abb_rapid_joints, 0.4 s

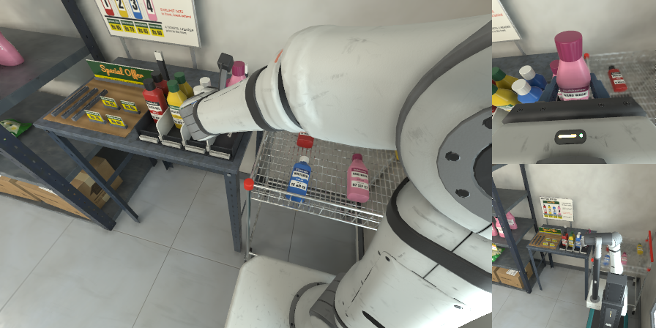R joints -57 5 124 -90 50 121, 474 322 1063, 92 -1 -40, -1 -100 0, 58. Torso joints 389. Base. Camera -5 170 1413, 59 16 -79, 27 -96 0
MoveAbsJ [-56.9,5.0,123.6,-89.6,50.3,121.5], vmax, fine, tool0;
g_MoveTo 57.5;
Set_torso [389.3];
Set_base [0.0,0.0,0.0];

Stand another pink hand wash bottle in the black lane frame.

MoveAbsJ [-59.9,9.9,118.5,-89.5,53.4,122.3], vmax, fine, tool0;
g_MoveTo 47.5;
Set_base [-0.1,0.1,0.0];
